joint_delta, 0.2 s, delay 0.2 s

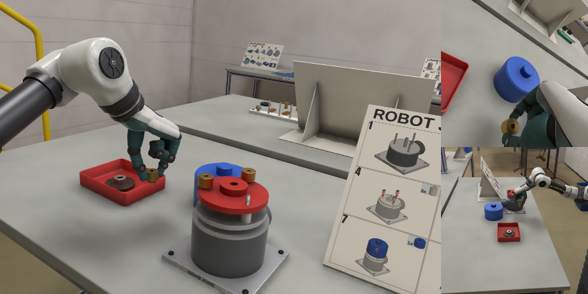R joints 17 50 107 39 -81 24, 497 -461 119, 0 0 -100, 98 -21 0, 10, tips 14 29 124, 16 63 125, 7 45 62, -10 42 56, -22 41 51. Torso joints 337. Base. Camera 80 -902 387, 77 54 -33, 60 -80 8

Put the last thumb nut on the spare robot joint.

R602567400631489372490t502510497i501491497m500500500r500500500l500501500
